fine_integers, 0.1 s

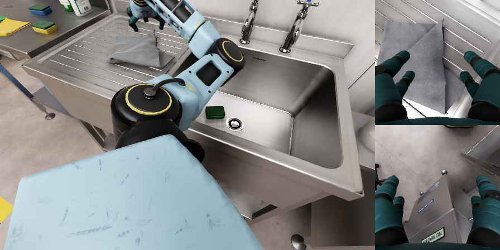R 418 -242 1033, 0 0 -100, 0 100 0, 112, tips 19 -66 131, 19 66 131, -19 66 131, -19 -66 131. L 171 765 1024, 11 63 -77, 98 -18 0, 80, tips 19 47 131, 19 -49 131, -19 -46 131, -19 47 131. Camera 78 70 1301, 20 56 -80, 94 -34 0
41803,-24192,103319,4,-31393,25,11170,1858,-6589,13114,1857,6579,13117,-1857,6577,13118,-1857,-6575,13119,17146,76502,102350,-19983,-16754,-7216,8031,1865,4740,13124,1857,-4911,13118,-1857,-4649,13113,-1857,4676,13095

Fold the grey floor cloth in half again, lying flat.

41795,-24172,103324,-4,-31393,4,11170,1858,-6583,13116,1857,6567,13123,-1857,6567,13123,-1857,-6567,13123,17500,75856,101072,-19744,-16801,-7158,6194,1866,3840,13124,1857,-3711,13118,-1857,-3749,13113,-1857,3676,13095
